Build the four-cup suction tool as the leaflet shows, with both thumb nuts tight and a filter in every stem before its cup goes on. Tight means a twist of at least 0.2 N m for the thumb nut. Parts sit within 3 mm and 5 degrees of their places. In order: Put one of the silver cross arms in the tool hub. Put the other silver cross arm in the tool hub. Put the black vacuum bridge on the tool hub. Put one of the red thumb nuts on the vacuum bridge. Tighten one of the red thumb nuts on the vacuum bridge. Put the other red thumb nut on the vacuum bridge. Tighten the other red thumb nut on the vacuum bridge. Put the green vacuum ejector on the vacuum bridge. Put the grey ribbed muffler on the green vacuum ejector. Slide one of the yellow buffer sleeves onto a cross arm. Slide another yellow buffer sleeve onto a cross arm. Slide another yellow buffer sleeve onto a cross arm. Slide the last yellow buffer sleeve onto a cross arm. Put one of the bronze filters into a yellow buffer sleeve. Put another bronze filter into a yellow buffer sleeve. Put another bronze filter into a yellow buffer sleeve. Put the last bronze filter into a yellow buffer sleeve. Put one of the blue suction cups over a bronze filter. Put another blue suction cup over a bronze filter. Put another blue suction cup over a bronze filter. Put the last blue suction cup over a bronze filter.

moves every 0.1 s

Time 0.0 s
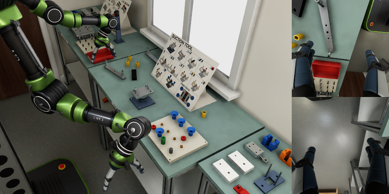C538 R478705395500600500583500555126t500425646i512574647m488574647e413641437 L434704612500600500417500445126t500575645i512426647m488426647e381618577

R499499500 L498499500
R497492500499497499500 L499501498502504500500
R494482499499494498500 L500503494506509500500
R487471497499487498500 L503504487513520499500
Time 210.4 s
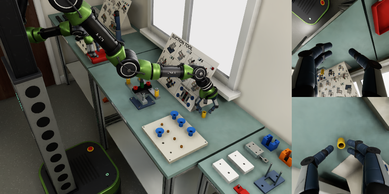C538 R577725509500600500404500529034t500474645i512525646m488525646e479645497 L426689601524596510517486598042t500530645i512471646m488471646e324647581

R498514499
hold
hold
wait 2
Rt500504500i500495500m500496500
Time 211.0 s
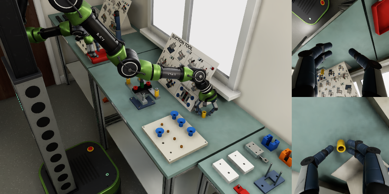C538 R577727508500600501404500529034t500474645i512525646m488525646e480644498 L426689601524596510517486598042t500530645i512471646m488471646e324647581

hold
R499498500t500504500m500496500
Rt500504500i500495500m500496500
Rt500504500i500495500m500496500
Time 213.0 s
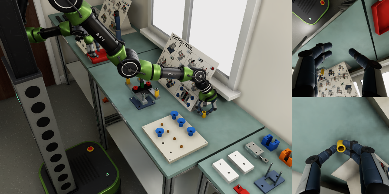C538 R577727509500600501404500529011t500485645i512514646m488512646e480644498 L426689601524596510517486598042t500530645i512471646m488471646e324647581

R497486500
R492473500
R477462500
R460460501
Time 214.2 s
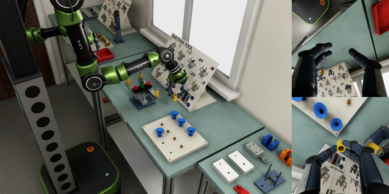C538 R535700513499600501404498529011t500485645i512513646m488512646e438658490 L426689601524596510517486598042t500530645i512471646m488471646e324647581

R426470503500500502500
R427470503500500503500
R427471505
R429476507
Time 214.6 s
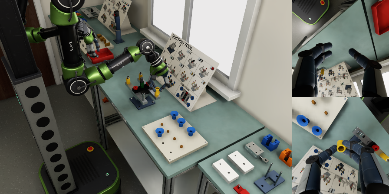C538 R512691515497600501404497529011t500485645i512513646m488512646e422658484 L426689601524596510517486598042t500530645i512471646m488471646e324647581

R443493506
R461509503
R479515501
R491511500t500506498i500492497m500495498
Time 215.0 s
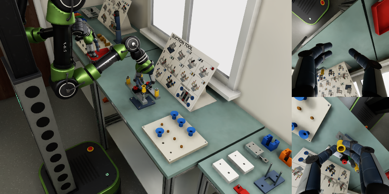C538 R497691517496600501404496529010t500485645i512513646m488512646e412656476 L426689601525596510517486598042t500530645i512471646m488471646e324647581

R497505500501500501500
hold
hold
hold
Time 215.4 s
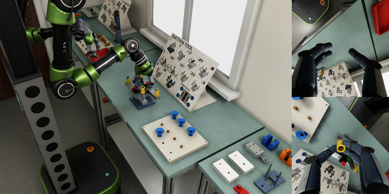C538 R496692517495600502404495529011t500485645i512513646m488512646e412656476 L426689601525596510517486598042t500530645i512471646m488471646e324647581

hold
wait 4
R501500500
hold
hold
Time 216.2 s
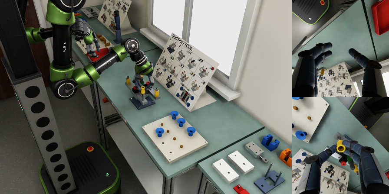C538 R497692517495600502404495529011t500485645i512513646m488512646e412656476 L426689601525596510517486598042t500530645i512471646m488471646e324647581

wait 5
R500499500498500500500
R501499500496500499500
R501501501495500499500
R501503501
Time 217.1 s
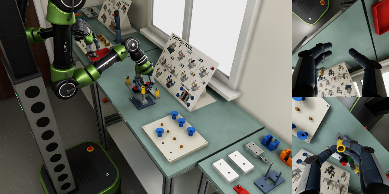C538 R497692517496600499404496529011t500485645i512513646m488512646e413656476 L426689601525596510517486598042t500530645i512471646m488471646e324647581

R500505501
R500506500
R499507500
R499507499
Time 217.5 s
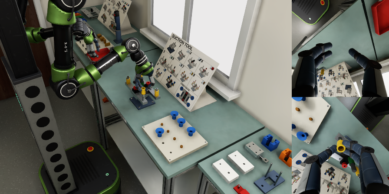C538 R497694518496600497404497529011t500485645i512513646m488512646e413656476 L426689601525596510517486598042t500530645i512471646m488471646e324647581

R499507499
R500507499
R499507500
R499507500
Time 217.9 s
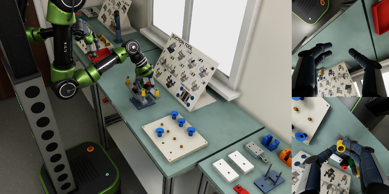C538 R497696517496600497404497529011t500485645i512513646m488512646e413656476 L426689601525596510517486598042t500530645i512471646m488471646e324647581

R499507500i500491496
R500507500
R500508500
R500508500
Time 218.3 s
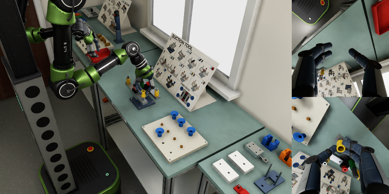C538 R497699518496600497404497529011t500484645i512513646m488512646e413656475 L426689601525596510517486598042t500530645i512471646m488471646e324647581

R499508500
R499507500
R499507500
R499508500
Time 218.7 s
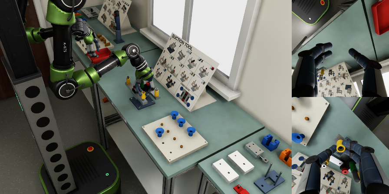C538 R497701518496600497404497529011t500484645i512513646m488512646e412656475 L426689601525596510517486598042t500530645i512471646m488471646e324647581

R499508500
R499508500
R499507500t500509497
R498507500t500510496i500490496m500494498
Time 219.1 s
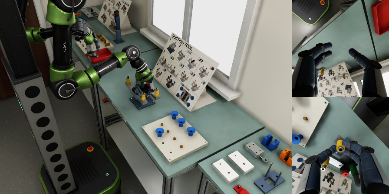C538 R497704517496600497404497529011t500484645i512512646m488512646e412656475 L426689601525596510517486598042t500530645i512471646m488471646e324647581

R498506500t500512496i500489496
R498505500
Rm500494498
Rt500511496
hold
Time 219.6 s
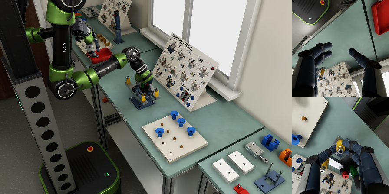C538 R497705517496600498404497529010t500484645i512512646m488511646e412656475 L426689601525596510517486598042t500530645i512471646m488471646e324647581

hold
Rt500508498i500493498m500497500
Rt500492503i500509503m500511503
Rt500467506i500536506m500538506
Rt500454504i500551503m500552503
Rt500457499i500544500m500549498
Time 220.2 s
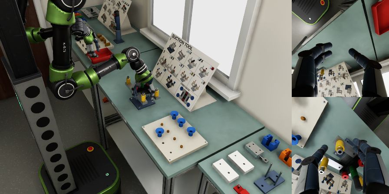C538 R497706518496600497404497529083t500450651i512549652m488550652e412656475 L426689601525596510517486598042t500530645i512471646m488471646e324647581

Rt500471495i500528496m500529496
Rt500482494i500518495m500517495
Rt500490497
Ri500507498
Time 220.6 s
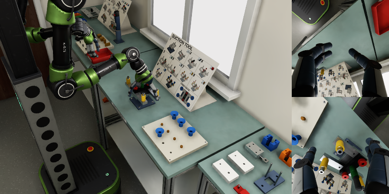C538 R497705518496600498404497529126t500426646i512572647m488573647e412656475 L426689601525596510517486598042t500530645i512471646m488471646e324647581

R500493500t500508499i500493499m500493499
R500482500t500512500i500488500m500488500
R505470494500503499500t500511500m500488500
R514461484499507499500t500511500i500489500m500489500
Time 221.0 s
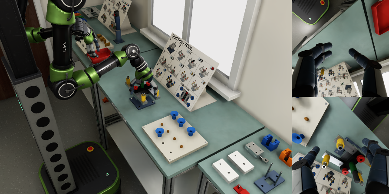C538 R497700517497600498405498530107t500437646i512561647m488561647e412656475 L426689601525596510517486598042t500530645i512471646m488471646e324647581

R524465472499513498500t500511500i500489500m500489500
R533479463499518498500t500511500i500489500m500488500
R536495459498521498500t500511500i500489500m500489500
R537505457498523497500t500511496i500489496m500488496
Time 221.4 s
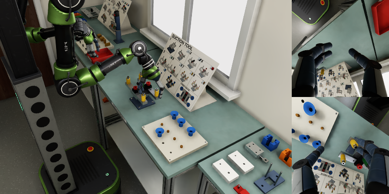C538 R507693506498600497412499548080t500451646i512548647m488548647e415657481 L426689601525596510517486598042t500530645i512471646m488471646e324647581

R534512458498523497500t500511493i500489493m500488492
R531518460498524496500t500512486i500488486m500487486
R527527465498524497500t500512487i500488487m500488487
R523536471498524496500t500511491i500489491m500490492
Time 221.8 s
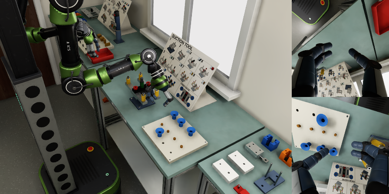C538 R517699493500600496428503569048t500466632i512532633m488531632e421658485 L426689601525596510517486598042t500530645i512471646m488471646e324647581

R518545478498523496500t500511496i500490496m500490497
R513553484498522496500t500510499i500491499m500490499
R508553490498520497500t500512499i500488499m500489499
R503547494499516497500t500503498i500497499m500498499
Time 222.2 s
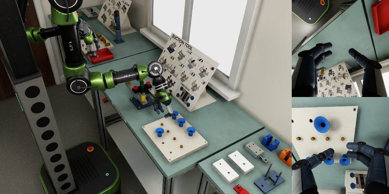C538 R521716488502600494446506584024t500479630i512520631m488520631e426659487 L426689601525596510517486598042t500530645i512471646m488471646e324647581

R500534497499510498500t500503500i500497500m500497500
R499519499t500502500i500499500m500499500
R499508500500502499500t500506498i500496499m500496499
Rt500501500i500499500m500499500
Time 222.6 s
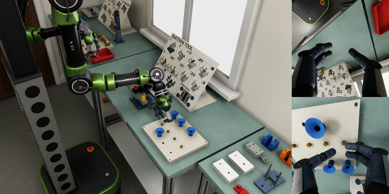C538 R521722488503600493452508587018t500482628i512518630m488518630e427659487 L426689601524596510517486598042t500530645i512471646m488471646e324647581

Rt500503498i500497499m500497499
Rt500500501i500498500m500498500
Rt500502500
Rt500505498i500497499m500496499
Rt500501500i500499500m500499500
Rt500498501i500500501m500501501
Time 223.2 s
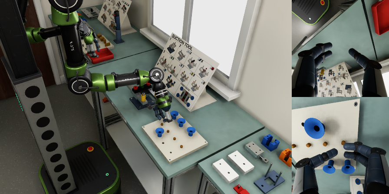C538 R521722488503600493452507587012t500486627i512515629m488514630e427659487 L426689601524596510517486598042t500530645i512471646m488471646e324647581

Rt500497502i500501501
hold
hold
R498509499
R497519499
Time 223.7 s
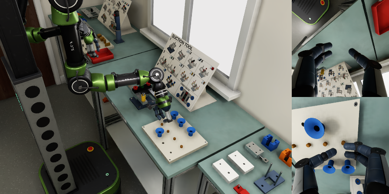C538 R521723488503600493452507587016t500483629i512516630m488516631e427659487 L426689601524596510517486598042t500530645i512471646m488471646e324647581

R497527499500501501500
R497527499
R498519499
hold
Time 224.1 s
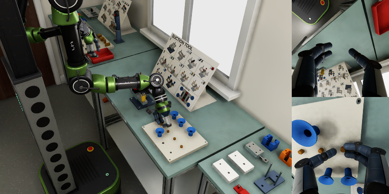C538 R520731488502600493453507588016t500483629i512516630m488516631e428659487 L426689601524596510517486598042t500530645i512471646m488471646e324647581

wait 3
R499501500i500501501
R500501501
hold
hold
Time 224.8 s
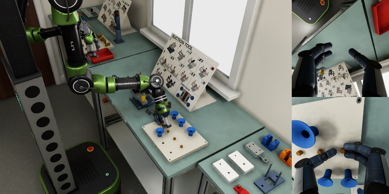C538 R520731488503600493453507588015t500483629i512515630m488515630e429659487 L426689601525596510517486598042t500530645i512471646m488471646e324647581

Ri500502501
hold
Rm500502502
hold
Rt500505500i500496501m500496501
hold
Rt500505500i500495500m500496500
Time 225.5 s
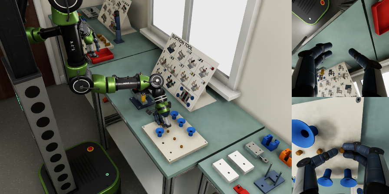C538 R520731488503600494453507588008t500487629i512512630m488512630e429659487 L426689601525596510517486598042t500530645i512471646m488471646e324647581

Rt500505500i500495500m500495500
R499500499t500505500i500495500m500495500
Ri500495500
Rt500499500i500501500m500495500
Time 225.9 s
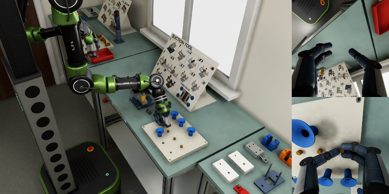C538 R520731488503600493453507588001t500490630i512509631m488508631e429659487 L426689601525596510517486598042t500530645i512471646m488471646e324647581

R499501500t500501499i500499499m500499499
Rt500503498i500498498m500498498
Rt500505497i500496498
hold
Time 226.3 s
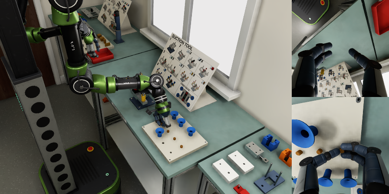C538 R520731488502600493453507588000t500491629i512509630m488508630e429659487 L426689601525596510517486598042t500530645i512471646m488471646e324647581

Rt500503499i500497499
R499499500
R499493499i500499500m500499500
R499485499t500502499
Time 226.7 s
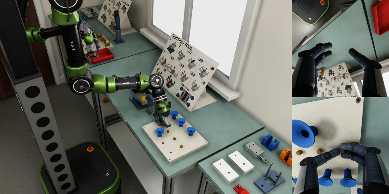C538 R520731488502600493453507588000t500491629i512508630m488508630e428659487 L426689601524596510517486598042t500530645i512471646m488471646e324647581

R499471500500499500500
R498457504500497500500i500498499
R495445513500492500500
R490438523500488500500
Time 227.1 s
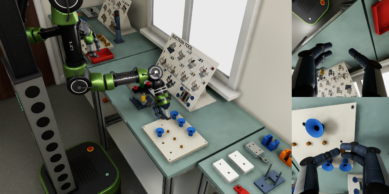C538 R520717490503600493449507586000t500491629i512508630m488508630e426659487 L426689601524596510517486598042t500530645i512471646m488471646e324647581

R484441538500485500500t500503499m500498499
R479449549501482500500i500497499m500497499
R476462558501480500500t500503498
R475471562501479500500t500503498
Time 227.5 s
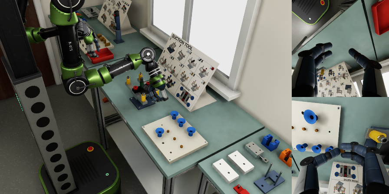C538 R514702505505600494433507574000t500492629i512508631m488508630e423658484 L426689601524596510517486598042t500530645i512471646m488471646e324647581

R475475565501478500500t500504498
R476475566500477500500
R477473567501476500500
R476472567501476500500
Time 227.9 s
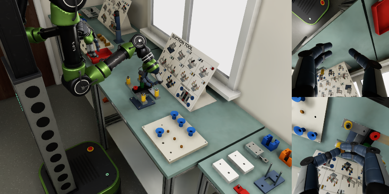C538 R507693526507600495417508555000t500492629i512508631m488508631e425658483 L426689601524596510517486598042t500530645i512471646m488471646e324647581

R475472567501477500500
R473473567500477500500
R473475567500478500500
R474481566500479500500
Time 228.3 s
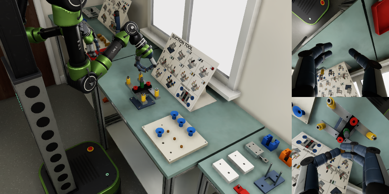C538 R500685548508600497406509533000t500492629i512508631m488508631e430659488 L426689601524596510517486598042t500530645i512471646m488471646e324647581

R477502560501480500500
R481524551501482500500
R487538535501486500500
R492540520501490500500
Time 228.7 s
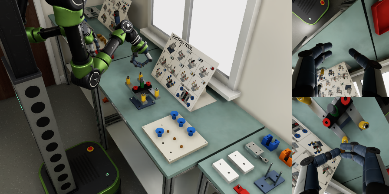C538 R494691564509600498402509515000t500492629i512508631m488508631e433658493 L426689601524596510517486598042t500530645i512471646m488471646e324647581

R496529508501494500500
hold
R499506500t500503499
Rt500502499i500498499m500498499
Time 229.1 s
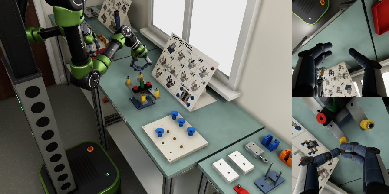C538 R494697565509600499401509511000t500492629i512508631m488508631e432659492 L426689601525596510517486598042t500530645i512471646m488471646e324647581

hold
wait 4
R500500499499500501500
R500503500498500503500
R500505500498500503500
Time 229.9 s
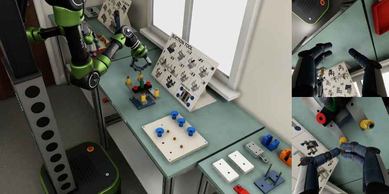C538 R494697565508600498401508511000t500492629i512508631m488508631e433659492 L426689601525596510517486598042t500530645i512471646m488471646e324647581

R499506500
R499506499
R499505499
R499505499
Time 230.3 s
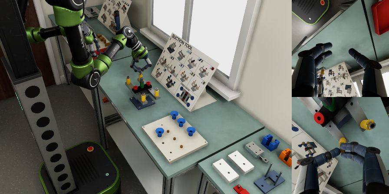C538 R494699565506600497401506511000t500492629i512508631m488508631e433658493 L426689601524596510517486598042t500530645i512471646m488471646e324647581

R499506499
R499507499
R499506499
R500504499
